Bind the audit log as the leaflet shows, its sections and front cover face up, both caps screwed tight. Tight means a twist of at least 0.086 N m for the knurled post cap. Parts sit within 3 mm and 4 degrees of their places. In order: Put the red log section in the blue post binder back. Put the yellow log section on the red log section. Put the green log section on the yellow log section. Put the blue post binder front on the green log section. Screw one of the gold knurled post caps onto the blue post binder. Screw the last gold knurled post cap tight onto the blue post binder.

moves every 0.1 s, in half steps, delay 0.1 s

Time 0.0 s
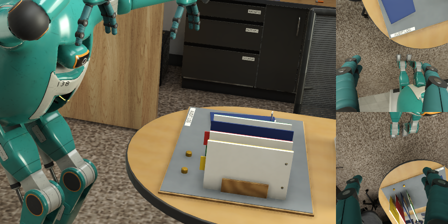C524 R457612624500600500549500587126t500425646i512574647m488574647e424589566 L521626703500600500451500413126t500575645i512426647m488426647e523603769

hold
B504498502
B515493506
B529487511
B542481515
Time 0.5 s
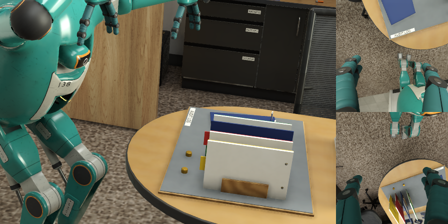C524 R461611621501600499548500588126t500425646i512574647m488574647e430589561 L524626701501600499452500412126t500575645i512426647m488426647e525603766

B550478518
B552477520
B549478519
B541481516
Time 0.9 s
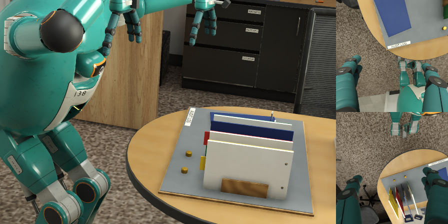C524 R480612604500600500543500590126t500425646i512574647m488574647e452589544 L539627688500600500457500410126t500575645i512426647m488426647e535603754

B530487511
B516493506
hold
hold
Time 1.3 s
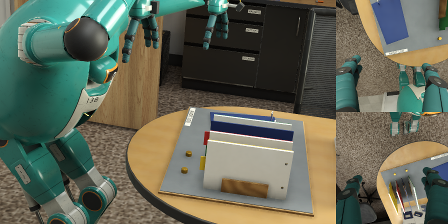C524 R488612598500600500541500591126t500425646i512574647m488574647e461590538 L545627683500600500459500409126t500575645i512426647m488426647e540603749

hold
hold
hold
hold
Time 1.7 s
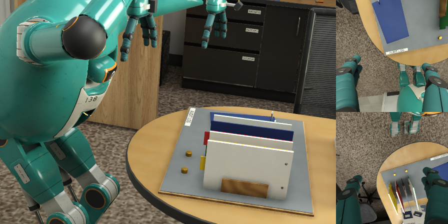C524 R487612599500600500541500591126t500425646i512574647m488574647e461589538 L544627683500600500459500409126t500575645i512426647m488426647e539603749

hold
hold
Lt500505497i500495497m500495497
Lt500515491i500485492m500485492
Lt500523484i500476486m500476486
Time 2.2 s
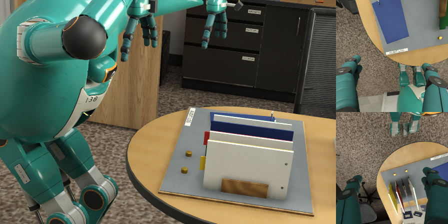C524 R487612599500600500541500591126t500425646i512574647m488574647e461589538 L544626683500600500459500409126t500577644i512424645m488424645e539603749

Lt500522483i500476485m500476485
Li500484488m500484488
hold
hold
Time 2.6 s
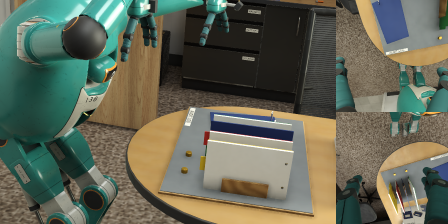C524 R487612599500600500541500591126t500425646i512574647m488574647e461589538 L544626683500600500459500409126t500601627i512399630m488399630e539603749

hold
R508504498t500505500i500495500m500495500 L504504499500488500500t500495504i500505503m500505503e495488504
R517508495499498498500t500512500i500488500m500488500e493496498 L510508497500472500500i500506504m500506504e492480509
R529514491498496494500e488492495 L517512493500448500500t500495504i500506503m500506503e487468511
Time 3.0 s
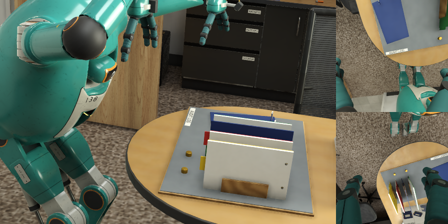C524 R489613599500600500540500591121t500430646i512568647m488568647e460589538 L545627683500600500468500405126t500599629i512402631m488402631e538601750

R540518487498496492500t500510499i500490499m500490499e486492496 L522518491500430500500t500495504i500506503m500506503e488466510
R546524486498494492500t500507500i500489500m500489500e486490496 L527522492500418500500t500496504i500506503m500506503
R550524484497494490500t500506500i500489500m500489500e484486497 L531524490500412500500t500496504i500503502m500503502
R551524484497494490500t500505500i500488500m500488500e487486498 L530524488500410500500t500499501i500503502m500503502
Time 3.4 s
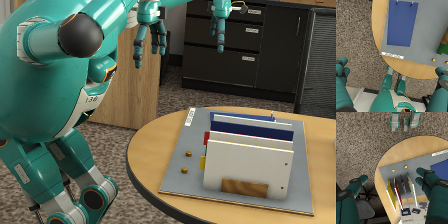C524 R497617596505600498537500593099t500441646i512556647m488556647e458587537 L550631681500600500517500402126t500594632i512408635m488408635e537597750

R551524484499494490500t500506500i500489500m500489500e491492499 L530522488499410498500t500492505i500508505m500508505
R549524482499494490500t500507500i500489500m500489500 L528524489499410498500t500499501i500500501m500500501
R549524482497494490500t500508500i500488500m500488500 L528524489500408500500i500498499m500498499
R551526484497494490500t500509500i500488500m500488500 L530524488500408500500
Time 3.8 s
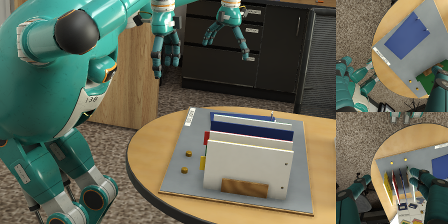C524 R508622592512599497533499594078t500448646i512543647m488543647e458588537 L556636679500600500575500434126t500590636i512412637m488412637e539598748

R552526486497494490500t500509500i500488500m500488500 L530522488500410500500
R550524484497496490500t500509500i500488500m500488500 L528522489500410500500
R550524484497496490500t500509500i500488500m500488500 L528524489502410499500e507500487
R551524484497494490500t500511500i500495500m500495500 L530524488502410499500
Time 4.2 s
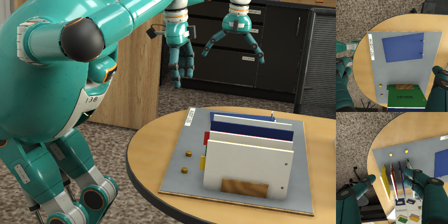C524 R520627589518598495530499596054t500458646i512529647m488529647e461592537 L562641677500600500600500495126t500592635i512409635m488409635e541600745

R551526484497494490500t500512500i500494500m500494500 L530522488499410498500
R551526484497494490500t500512500i500496500m500496500 L528524489499410498500
R550524484497494490500t500506500i500499500m500499500e506512500 L528524489500410500500
R549524482497494490500t500509498i500491498m500491498 L530524488500410500500
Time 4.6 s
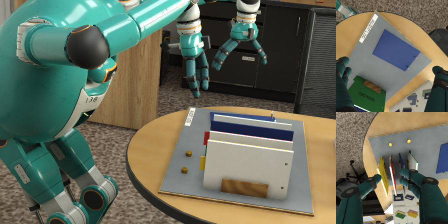C524 R532633585526597494524499597033t500472646i512522647m488522647e464595538 L569647674500600500576500565126t500592635i512409635m488409635e543601742

R551524482497494490500t500504500i500499500m500499500 L531524490499410498500
R551526484497494490500t500509497i500494498m500494498 L528524489499412498500
R550526484497494490500t500517494i500489496m500489496 L524530490500420500500
R548526485497496490500t500500501i500502501m500502501 L519540494500438500500e505508490
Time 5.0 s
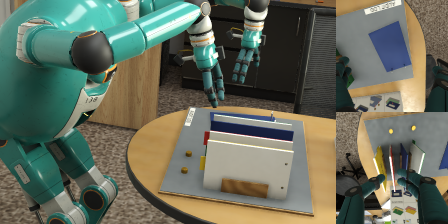C524 R542638582531595494521500598021t500479644i512518646m488518646e467599539 L575651672500600500529500596126t500592635i512409635m488409635e544603739

R544526486498496492500i500505502m500505502e514526504 L513552496500460500500e501500497
R534528489498496494500e509516503 L506564498500480500500e502520499
R523534493499498496500t500496501e504522499 L500572500e503538503
R511534496499498496500t500499500 L500576500e503542503
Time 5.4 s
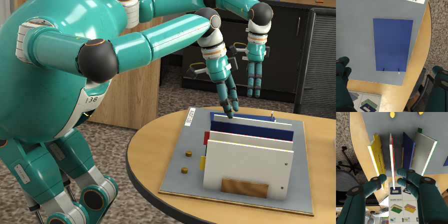C524 R551644579536593493518500598024t500478646i512520647m488520647e469603540 L577664671500600500503500600126t500592635i512409635m488409635e545608738

R502538499 L500576500e503538501
R500526500 L497572499
R500516500 L497564499
R500510500 L500550500
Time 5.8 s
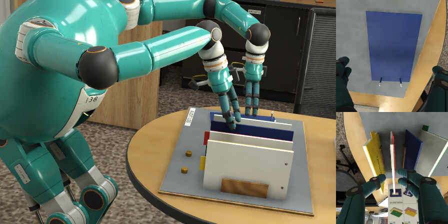C524 R552650579537593493517500599025t500478646i512520647m488520647e469607539 L577679671500600500503500600126t500592635i512409635m488409635e546615738

L500532500
L500516500
hold
hold
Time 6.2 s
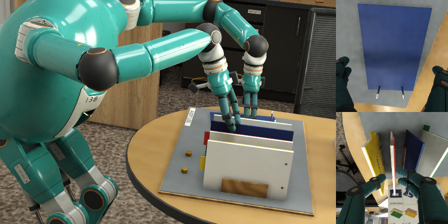C524 R552651579537593493517500599025t500478646i512520647m488520647e469607539 L577685671500600500503500600126t500592635i512409635m488409635e546617738

hold
R504510501
R509522501
R515538502
R521548500500502500500t500504500i500495500m500495500
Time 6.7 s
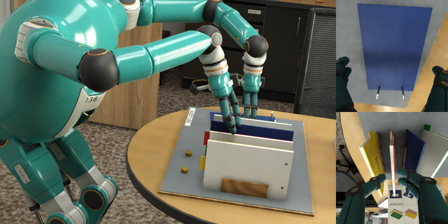C524 R553654579537593493517500599025t500478646i512520647m488520647e470609540 L577685671500600500503500600126t500592635i512409635m488409635e546617738

R521548500t500505500
R515538500t500505500i500494500m500494500
R508526498t500505500i500494500m500494500
R502514499t500505500i500494500m500494500
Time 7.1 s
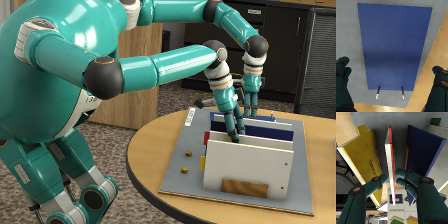C524 R557663579536593493518500598016t500483646i512515647m488515647e472614541 L577685671500600500503500600126t500592635i512409635m488409635e546617738

R500506500t500505500i500494500m500494500
Rt500505500i500494500m500494500
Rt500505500i500494500m500494500
Rt500506498i500495498m500495498
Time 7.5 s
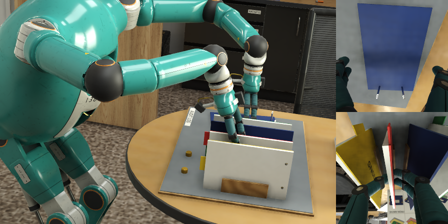C524 R557665579537593493518500598005t500487646i512510647m488510647e472614541 L577685671500600500503500600126t500592635i512409635m488409635e546617738

Rt500518490i500486492m500485492
Rt500529481i500477486m500477486
Rt500531479i500474485m500474485
R500500500t500531480
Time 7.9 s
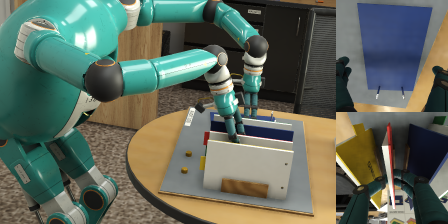C524 R557665579537593493518500598001t500490645i512508646m488508646e472614541 L577685671500600500503500600126t500592635i512409635m488409635e546617738

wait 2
R500490500 L500490500
R500476500 L498476501497500499500t500498502i500501501m500501501
R500456500 L499454498489498499500t500498501i500502502m500502502
R500438500 L499434496479498500500
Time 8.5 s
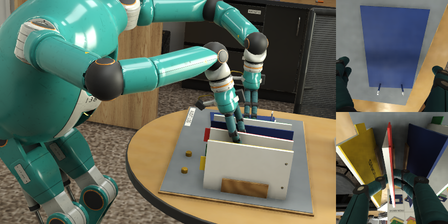C524 R557660579536593493518500598001t500490645i512508646m488509646e472612541 L577680671500600497503503600126t500591636i512409636m488409636e545615740

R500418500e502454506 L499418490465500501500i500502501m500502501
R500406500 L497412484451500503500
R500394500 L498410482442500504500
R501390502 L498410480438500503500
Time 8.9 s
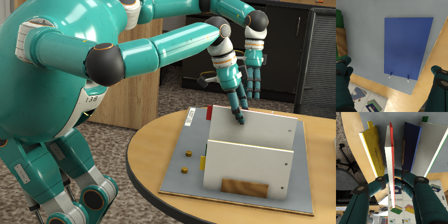C524 R557641579537593493518500598001t500490645i512508646m488509646e473603543 L576662667499594465502535594126t500590636i512411637m488411637e539610752

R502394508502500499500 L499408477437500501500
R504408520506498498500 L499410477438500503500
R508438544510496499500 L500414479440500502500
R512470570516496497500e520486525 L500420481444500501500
